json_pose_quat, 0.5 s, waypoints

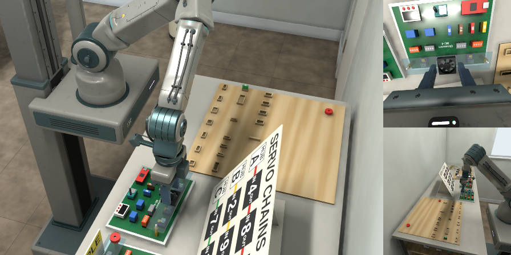R 389 -323 924, 1 0 -100, 7 100 0, 46. Base. Camera 653 -1046 1835, -21 71 -67, 96 28 0
{"arm": {"position": [0.389, -0.323, 0.924], "rotation": [0.005, 0.033, 0.999, 0.000], "gripper": 0.046}, "base": [0.000, 0.000, 0.000]}

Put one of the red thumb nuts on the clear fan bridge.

{"arm": {"position": [0.406, -0.245, 0.940], "rotation": [0.006, -0.142, 0.990, 0.001], "gripper": 0.038}}
